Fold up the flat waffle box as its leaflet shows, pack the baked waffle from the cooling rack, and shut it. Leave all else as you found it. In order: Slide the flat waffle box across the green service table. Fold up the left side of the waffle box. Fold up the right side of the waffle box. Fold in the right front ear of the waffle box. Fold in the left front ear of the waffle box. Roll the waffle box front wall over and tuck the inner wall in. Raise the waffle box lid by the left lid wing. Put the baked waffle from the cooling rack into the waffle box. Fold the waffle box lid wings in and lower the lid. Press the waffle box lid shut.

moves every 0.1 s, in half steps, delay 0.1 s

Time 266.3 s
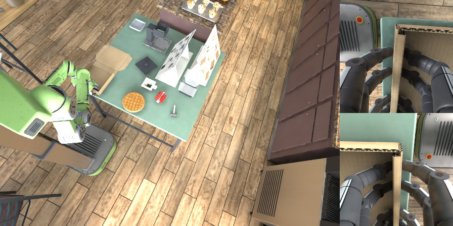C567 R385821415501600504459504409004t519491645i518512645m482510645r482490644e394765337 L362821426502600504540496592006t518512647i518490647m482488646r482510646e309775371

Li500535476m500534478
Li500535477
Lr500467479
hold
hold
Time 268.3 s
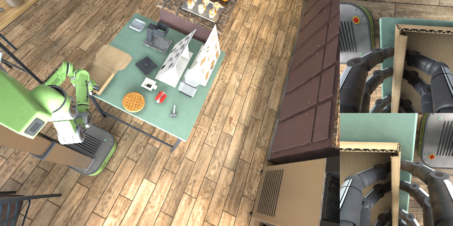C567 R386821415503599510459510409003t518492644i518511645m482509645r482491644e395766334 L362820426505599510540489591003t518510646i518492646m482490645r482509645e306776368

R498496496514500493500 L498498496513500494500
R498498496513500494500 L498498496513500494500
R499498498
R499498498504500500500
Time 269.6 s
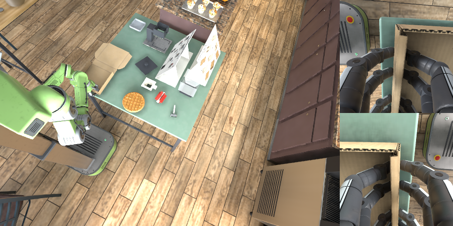C567 R386821415505599511459512409003t518492645i518510645m482509645r482491644e395766334 L362820426505599510540488591003t519510646i518491646m482490645r482509645e307776368

R500500500488500508500 L500500500487500506500
R500498500488500508500 L500498500487500504500
R500500500487500506500 L500500500487500504500
R500500500487500506500 L500500500487500506500
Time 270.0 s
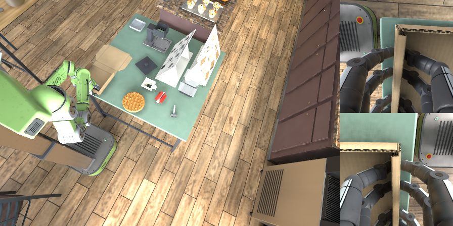C567 R386821415500600503459503409003t518492645i518511645m482510645r482491644e394765338 L362821427501600502540498592003t518510645i518491646m482490645r482509645e310775372

R500500500487500506500 L500500500489500505500
L500500500492498502500
R501500497497500504500
Rt500519489i500466478m500468480r500531479 Lt500477487i500536475r500468478
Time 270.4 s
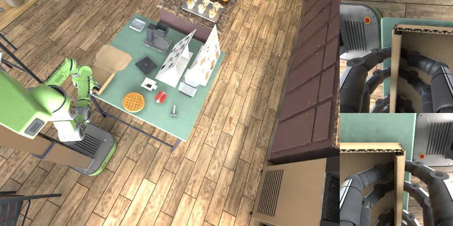C567 R386821415498600495459494409003t518492644i518511645m482510645r482491644e394763342 L362821427498600495540506592003t518509645i518491646m482489646r482508645e313774375

hold
hold
R499500498503500501500e500496491 L499498498t500488495i500520490m500519491r500482491e501502502
R498500496506500499500 Lt500501500i500501500m500501500r500500501
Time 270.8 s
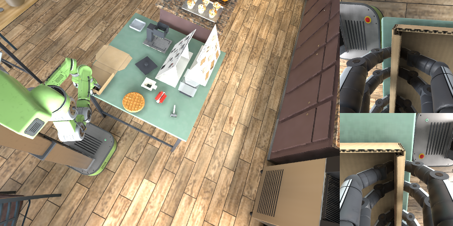C567 R386821415497600495459494409003t518492644i518511645m482510645r482491644e394763342 L362821427498600495540506592003t518509645i518491646m482489646r482508645e313774375

R500500496510500497500 Li500499500m500499500r500501500
R500500496508500498500 L499496498t500502500i500499500m500499500r500501500
R499500498506500499500 L500486496502500499500t500502499i500499499m500499499r500502499
L500476496504502498500i500498499m500498499r500502499
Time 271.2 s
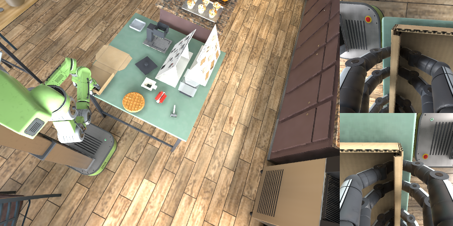C567 R386821415499600500459500409003t518492644i518511645m482510645r482491644e394764339 L362820426498600494539506592007t518511645i518488647m482487647r482510646e313774375

L502472495505502497500t500510500i500489499m500491499r500511500
L500472496505500497500t500504501i500494500m500496500r500506501
Rt500519490r500531480 L501474497t500509501i500491500m500492500r500510501
L503478496502500499500t500504501i500496500m500496501r500505501
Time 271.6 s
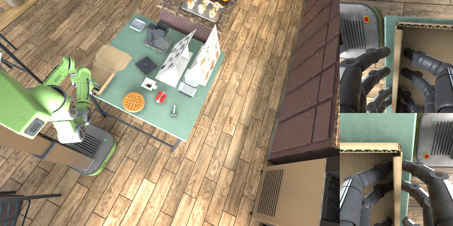C567 R386821415500600501459501409003t518492644i518511645m482510645r482491644e394764338 L362815426500600498540502592021t518519645i518482646m482482646r482517646e312773374

L503478496t500503501
L501478497502500499500t500501500i500499500r500501500
L501478497t500496499i500507498m500506498r500493498
L501478497502500499500t500498500i500501500m500502500r500498500
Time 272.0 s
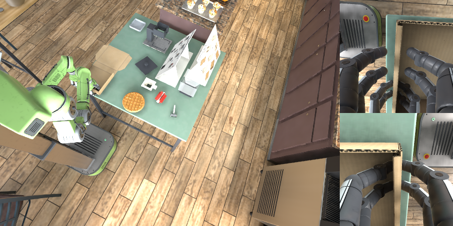C567 R386821415500600501459501409003t518492644i518511645m482510645r482491644e394764339 L363810426501600499540501592028t518522646i518478646m482478647r482522647e312771374

L499484498t500497500i500504500m500504500r500496500
L499490498t500497501i500502501m500503501r500497501
Lt500497501i500503501
Lt500496500i500504500m500505500r500496500
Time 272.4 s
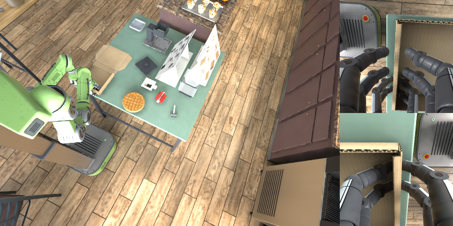C567 R386821415500600501459501409003t518492644i518511645m482510645r482491644e394764339 L363807426501600500540500592020t518518646i518482646m482482647r482517646e312769374

Lt500495500i500504500m500505500r500495500
Lt500495500i500505500m500505500r500495500
Lt500495500i500504500m500505500r500495500
Lt500495500i500505500m500505500r500495500
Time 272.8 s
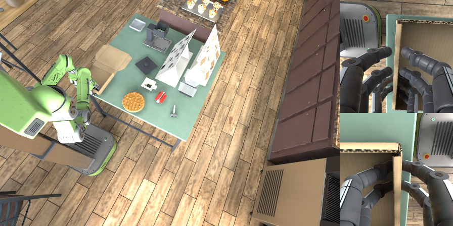C567 R386821415500600501459501409003t518492644i518511645m482510645r482491644e394764339 L363807425501600500540500592010t518513647i518487646m482488647r482512647e312769374

Lt500495500i500505500m500505500r500495500
Lt500495500i500505500m500505500r500495500
Lt500495500i500505500m500505500r500495500
Rt501519490i500466478m500468479r500530481 Lt500498499i500502499m500503499r500497499
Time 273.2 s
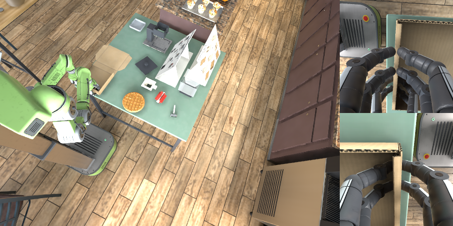C567 R386821415500600501459501409003t518492644i518511645m482510645r482491644e394764339 L363807426501600500540500592000t518507647i518492647m482492647r482507647e312769374

Lt500490495i500515493m500516492r500484492
Lt500481489i500528484m500529483r500472483
L500502500t500474484i500536475m500537474r500463474
L500506500
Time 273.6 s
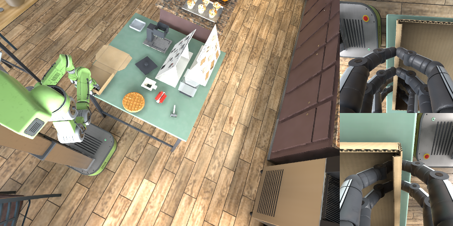C567 R386821415500600501459501409003t518492644i518511645m482510645r482491644e394764339 L363807426501600500540500592000t518505646i518495646m482495646r482505646e312769374

L499506498
L499506498t500477485i500533477m500534476r500466476
L499510498t500481489i500528483m500529482r500471482
L500512496t500483490i500526485m500526484r500474484
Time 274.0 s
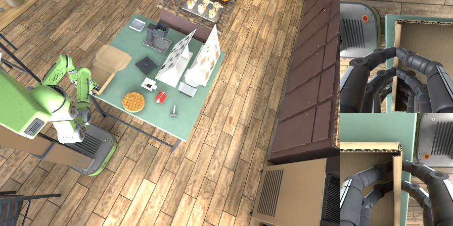C567 R386821415500600501459501409003t518492644i518511645m482510645r482491644e394764339 L363808426501600500540500592000t518504645i518494646m482495646r482504646e312770374

L498514496t500482490i500527484m500528483r500473484
L499518498t500485493i500523488m500524487r500477488
L499520498t500490495i500517492m500518491r500483492
L498522496t500494497i500511495m500512495r500490496
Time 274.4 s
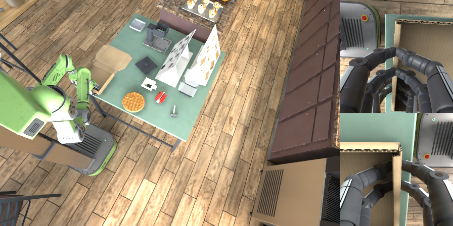C567 R386821415500600501459501409003t519492644i518511645m482509645r482491644e394764339 L363808426502600500540499592000t518504646i518494646m482494646r482504645e312770374

L498526496t500496498i500509496m500510496r500492497
L498528496t500495498
L498530496t500494497i500511495m500513495r500491497
L497532495t500493497i500512495m500514494r500490497
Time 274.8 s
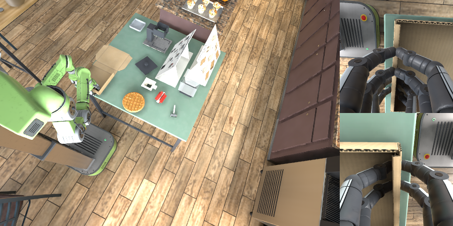C567 R386821415500600502459502409003t519492644i518510645m482509645r482490644e394764339 L363808426502600501540498592000t518505646i518493646m482493646r482503644e312771374

L497536495t500492496i500514494m500516493r500489496
L497538495t500491496i500515494m500517493r500488495
Lt500490496i500516493m500518492r500486495
Lt500490495i500517492m500519491r500485494
Lt500489495i500519492m500521491r500484494
Lt500488494i500520491m500522490r500483493
Lt500487494i500521490m500523489r500482492
Lt500487493i500522489m500524488r500480491
Lt500486493i500523488m500526487r500479490
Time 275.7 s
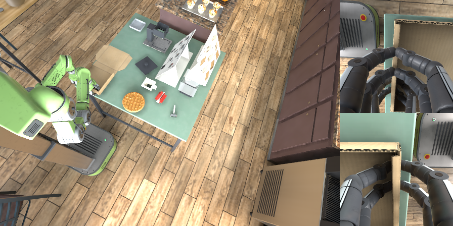C567 R386821415500600502459502409003t518491645i518510645m482509645r482490645e394764339 L363808426503600501540498592000t518503645i518493646m482493646r482503644e312771374

Lt500485492i500525487m500527486r500478489
Rt500517492i500469480m500472482r500528483 Lt500484491i500526486m500528485r500477488
Rt500513494i500474484m500476486r500523487 Li500527485m500529484r500476487
Rt500510496i500477487m500480489r500520490 Lt500483490i500528484m500530483r500475486
Rt500508497i500480489m500482491r500517492 Lt500482490i500529483m500531482r500474485
Rt500507497i500482490m500485492r500515493 Lt500481489i500530482m500532481r500473484
Rt500506498i500484491m500486493r500514493 Li500531481m500533480r500472483
Ri500485492m500487494r500514494 Lt500480488i500532480m500534479r500471482
Rt500506498m500488494r500513494 Lt500479487i500533479m500535478r500470481
Rt500505498i500486493m500489494 Li500534478m500536477r500469480
Rr500512494 Lt500478486i500535477m500537476r500468479
Ri500487494m500489495r500512495 Lt500477485i500536476m500538475r500467478
hold
Rt500505499m500490495
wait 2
Rt500504499i500489495m500492496r500510496
Rt500503499i500491495m500494497r500508496
Rt500501500i500495498m500497499r500504499
Rt500501500i500499500m500499500r500501500
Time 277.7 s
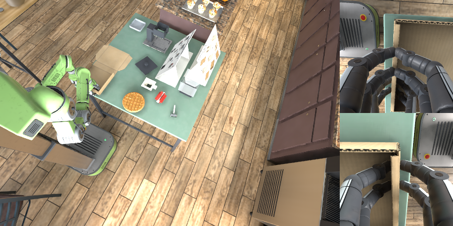C567 R386821415500600502459502409005t518490645i518511645m482510645r482488645e394764338 L363809426503600501540498592000t518503645i518493645m482493646r482503644e312771374

Rt500499500i500501500m500501500r500499500
Rt500498500i500501500m500501500r500499500
hold
hold
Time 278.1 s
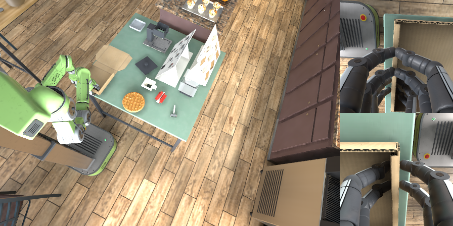C567 R385820414500600502459502409008t518488646i518512645m482511645r482487646e394764338 L363809426503600501540498592000t518503645i518493645m482493646r482503644e312771374

Rt500499500i500501500m500502500r500498500
Rt500499500
hold
Rt500499500
